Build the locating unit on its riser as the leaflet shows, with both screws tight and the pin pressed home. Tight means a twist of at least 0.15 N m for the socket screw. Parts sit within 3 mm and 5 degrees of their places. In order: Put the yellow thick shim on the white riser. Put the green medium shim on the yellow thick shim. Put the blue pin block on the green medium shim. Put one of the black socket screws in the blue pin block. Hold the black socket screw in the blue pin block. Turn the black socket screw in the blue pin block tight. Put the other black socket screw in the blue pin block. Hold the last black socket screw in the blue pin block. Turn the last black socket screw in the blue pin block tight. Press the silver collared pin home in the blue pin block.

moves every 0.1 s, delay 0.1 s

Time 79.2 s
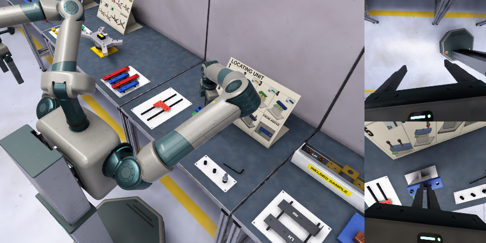C547 R534739485500600501504501400012e547640406 L306692499500600500578500437128e384630529

R499500496499574500500
R499501497499574501500
R499500497499558500500
R499500497499534500500
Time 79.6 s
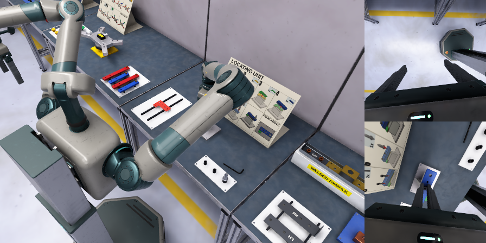C547 R534739485500600501428501430012e541632409 L306692499500600500578500437128e384630529

hold
R500500498
hold
R500500498500499500515
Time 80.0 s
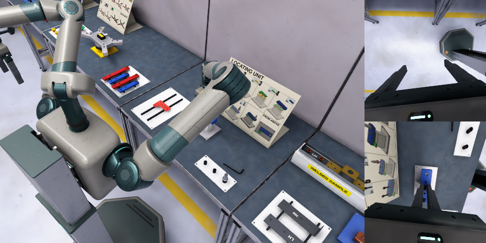C547 R534739485500600501421501439012e539631409 L306692499500600500578500437128e384630529

R499499498500483501510e518520495
R498496498500460501500e537542488
R500494499500440500500e540549486
R502496499500431500500
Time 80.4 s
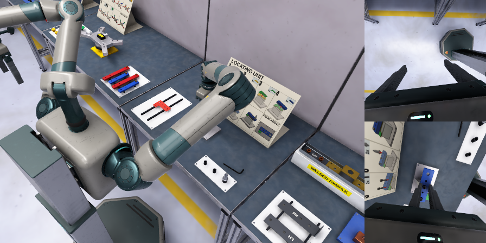C547 R533738485499600500448500414022e548641406 L306692499500600499578500437128e384630529

R502498499500428499500
R500499499500428500500
R499499499501428500500
R499499498500428500500e510518499
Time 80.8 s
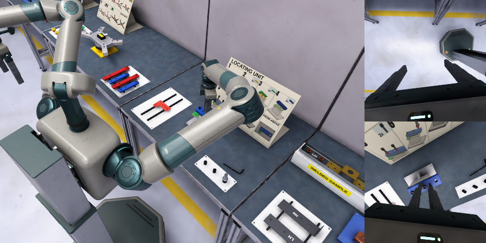C547 R533738485500600500531500405022e554650404 L306692499500600500578500437128e384630529

R500500498500428500500e508516500
R500500499500428500500e507515501
R500500499500429500500e507517500
R500499500501428500500e506517500
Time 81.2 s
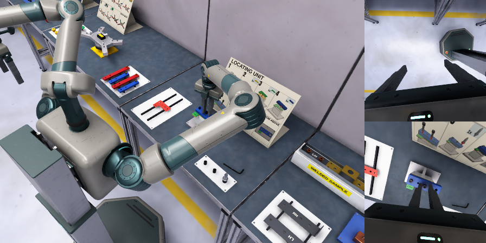C547 R534738485500600500592500461022e556655404 L306692499500600500578500437128e384630529

R500499499501428500500e506516500
R500499499500428500500e506516501
R500499499500428500500e505515502
R500499499500428500500e504515503
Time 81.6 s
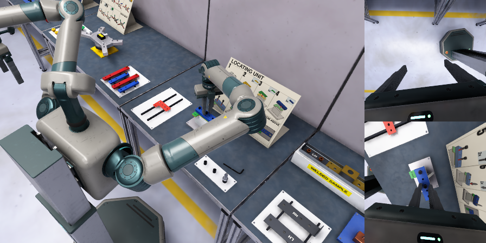C547 R534738485500600500590500544022e558660404 L306692499500600500578500437128e384630529

R500500499500428500500e504514502
R500499499500428500500e504513502
R500499499500428500500e503513503
R499499499500428500500e503513503
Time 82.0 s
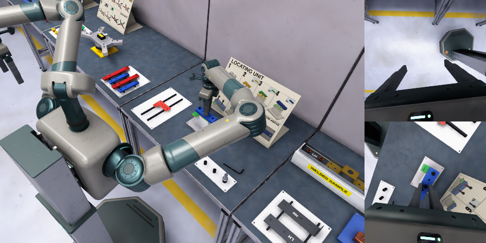C547 R534738485500600500526500597022e560664404 L306692499500600500578500437128e384630529

R500500499500428500500e503513502
R500499499500428500500e503512502
R500499499500428500500e502511502
R499499498500428500500e502511502
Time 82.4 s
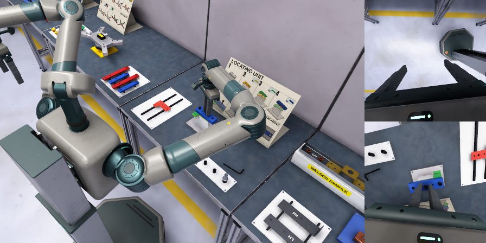C547 R534738485500600500444500583022e561668404 L306692499500600500578500437128e384630529

R499499499500428500500e502511502
R500499498500429499500e502510502
R500499499500445499500
R500499499500469500478
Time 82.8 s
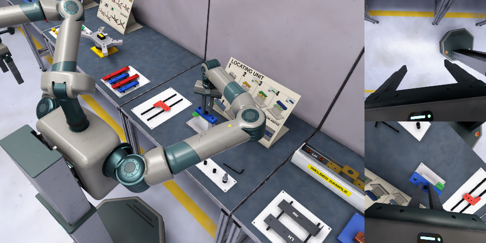C547 R534738485500600500401500516022e562672404 L306692499500600500578500437128e384630529

R499499499
R499500499500501500500
R500500498500520500500
R500500498500542500500
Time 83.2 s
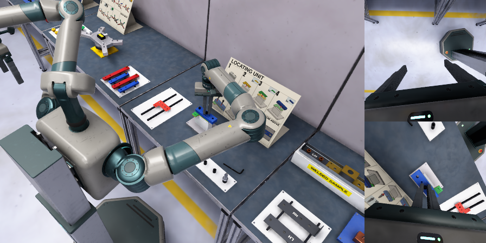C547 R533738485500600500401500512012e562672404 L306692499500600500578500437128e384630529

R500500498500560500500e498492499
R500500498500569500500e498490500
R501500498500572500500e497489500
R501500498500572500500e497491500
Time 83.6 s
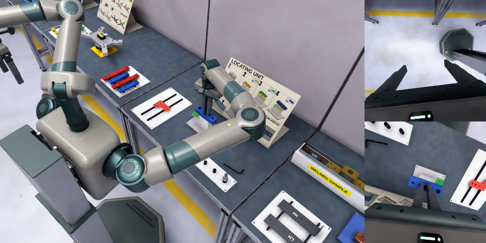C547 R533738485500600500435500576012e561669404 L306692499500600500578500437128e384629529

R502500498500572500500e497491500
R502501498500572500500e497491500
R502501498500573500500e497490501
R502501497500573500500e497489501
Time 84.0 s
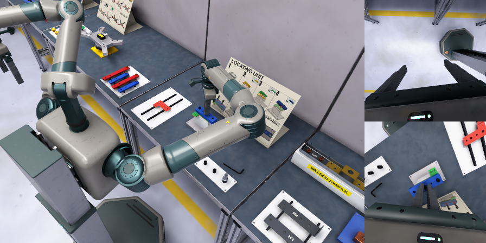C547 R533738485499600500514500599012e560665404 L306692499500600500578500437128e384630529

R502501497500573500500e497489501
R502501496499572500500e496488501
R501501496499572500500
R501501496499572500500
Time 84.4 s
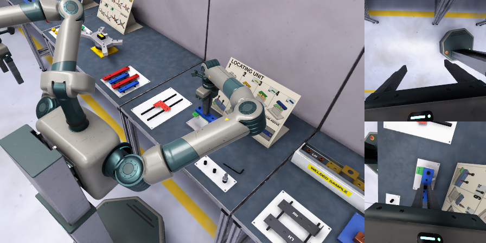C547 R533738486499600501584500554012e559661404 L306692499500600499578500437128e384630529

R501500495499572500500
R501500495499572500500e493486503
R500500495498573500500e492484504
R500500495498573501500e491483505
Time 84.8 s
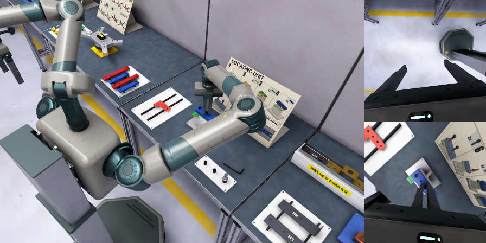C547 R533738486500600501596500472012e557656403 L306692499500600499578500437128e384630529

R500501495499573501500
R500501495499573501500
R500501496499574501500
R499501496499575501500e489482506
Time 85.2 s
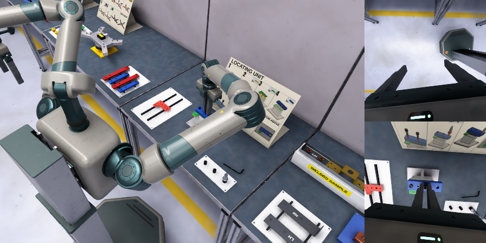C547 R534738485500600501541501409012e554651404 L306692499500600500578500437128e384630529

R499500496499576501500
R499500497499576500500
R499500497499576500500
R499500497499576501500
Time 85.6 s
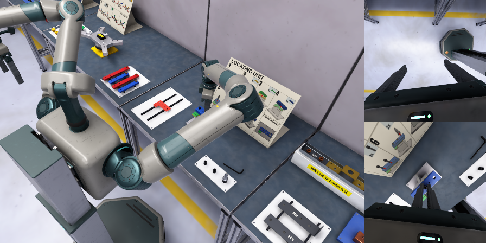C547 R534738485500600501454501411012e550644405 L306692499500600500578500437128e384630529

R499500498499573501500e483479509
R499500498499553501500
R500500498499529500500
hold
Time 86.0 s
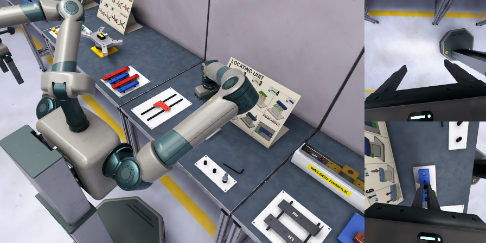C547 R534738485500600500408500460012e546638407 L306692499500600500578500437128e384630529

hold
R500500499
R500500499500497500515
R500500499500479500510
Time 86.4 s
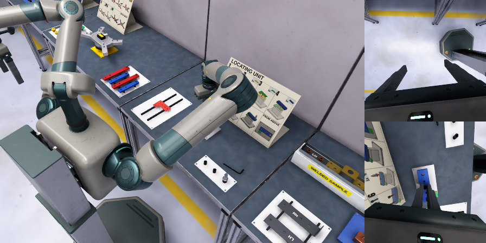C547 R534738485500600500408500461023e545638407 L306692499500600500578500437128e384630529

R500500499500456500500
R500500499500438500500
R500499499501431500500
R500499499501429500500
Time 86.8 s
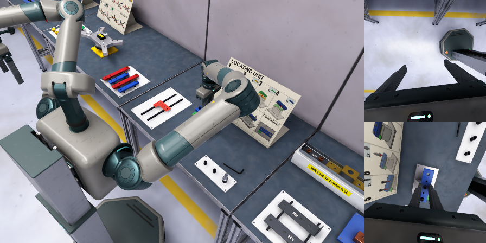C547 R534738485500600500447500415022e550644406 L306692499500600500578500437128e384630529

R500499498501429500500e512520497
R500499498500429500500e510518499
R500499499500429500500e509518500
R499499499500429500500e509519501
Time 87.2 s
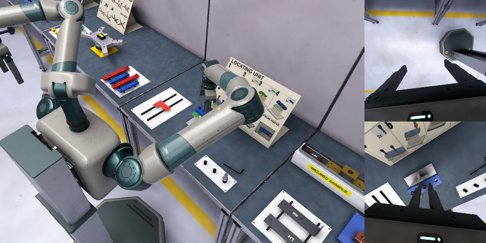C547 R534738485500600500528500404022e554650404 L306692499500600500578500437128e384630529

R500500499500429500500e509519500
R500500498500429500500e508517500
R500500498500429500500e507517500
R500499498501429500500e506516500
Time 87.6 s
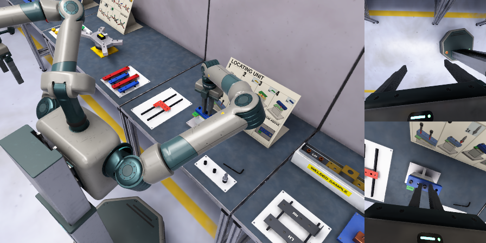C547 R534738485500600500590500457022e556655404 L306692499500600500578500437128e384630529

R500499499501429500500e506516500
R500499499500430500500e506515501
R499500499500430500500e505515502
R499500499500429500500e504514502
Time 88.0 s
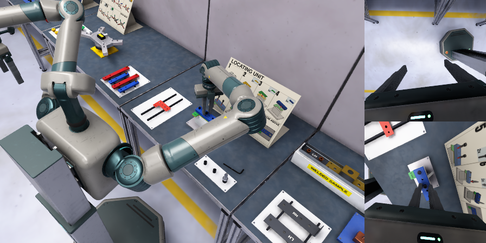C547 R534738485500600500592500538022e558660404 L306692499500600500578500437128e384630529

R499500499500429500500e504514502
R500499499500429500500e504513502
R500499499500429500500e504513502
R500499499500429500500e503513502
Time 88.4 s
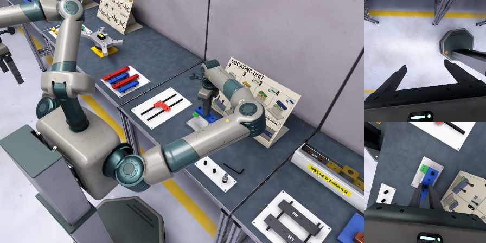C547 R534738485500600500532500595022e560665404 L306692499500600500578500437128e384629529

R500500498500429500500e503513502
R500499499500429500500e502512502
R499499499500429500500e502511502
R499499499500429500500e502511502
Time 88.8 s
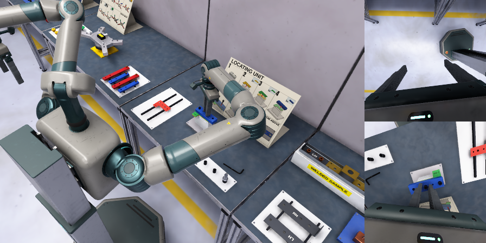C547 R534738485500600500451500587022e561669404 L306692499500600500578500437128e384630529

R500499499500429500500e502510502
R501500498500429500500e502510502
R501500498500432500500
R500500498500451500500
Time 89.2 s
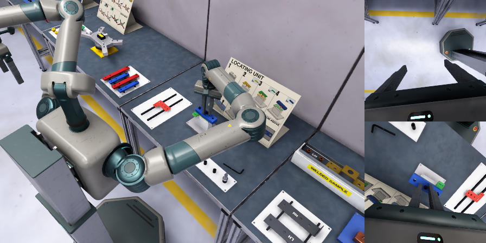C547 R534738485500600500402500522022e562672404 L306692499500600500578500437128e384630529

R500499499500473500478
R499499499501492499500
R499499500501504499500
R499499499500524500500
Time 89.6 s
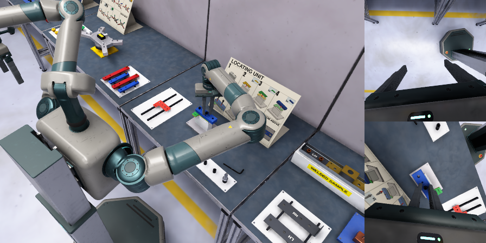C547 R534738485500600500400500500022e562673404 L306692499500600500578500437128e384630529

R500499499500546500500e498494502
R500499499500562500500e498492501
R501500499500570500500e497490500
R501499499500572500500e497491500
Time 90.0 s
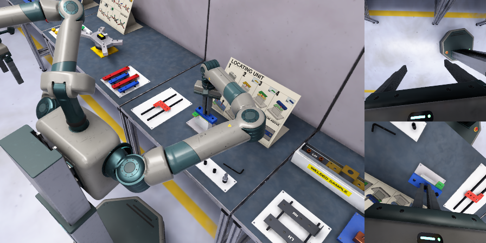C547 R533738485500600500418500558011e561670404 L306692499500600500578500437128e384630529

R501499498500573500500e497490500
R502499498500572500500e498490500
R502500498500572500500e498490500
R502500497500572500500e497490500
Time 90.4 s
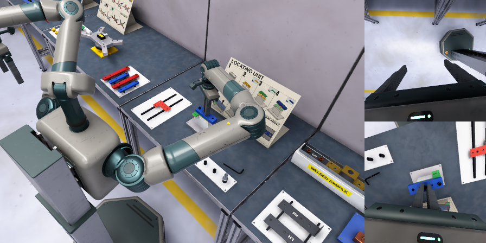C547 R533738485500600500490500599011e560667404 L306692499500600499578500437128e384630529

R502500497500573500500e496489500
R502500497499573500500
R502500496499572500500
R502500496499572500500
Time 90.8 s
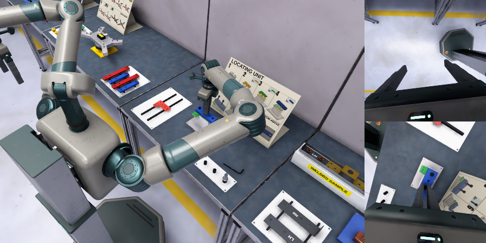C547 R533738486499600501569500573011e559663404 L306692499500600499578500437128e384630529

R502500496499572500500e495487502
R501500495499573500500e494485502
R501500495499572500500e494484503
R500500495499572500500e494486503
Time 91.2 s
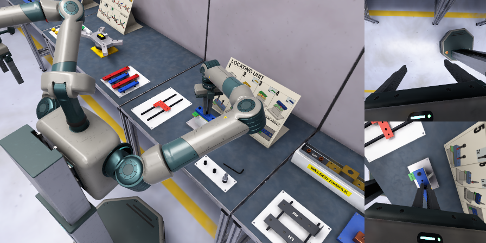C547 R533738486500600501600500496011e558658404 L306692499500600500578500437128e384630529

R500500495499572500500e493486504
R500500495499573501500e492486504
R499500495499574501500e492485504
R499500495499575501500e491484505
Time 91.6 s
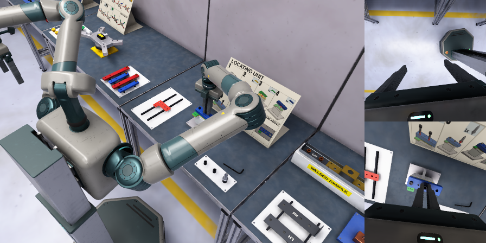C547 R534738486500600502562501422011e555653404 L306692499500600499578500437128e384630529

R499500496499575501500e490483506
R499500496499575501500e489483506
R498500496499576501500e488482506
R498500497499576501500e487481507
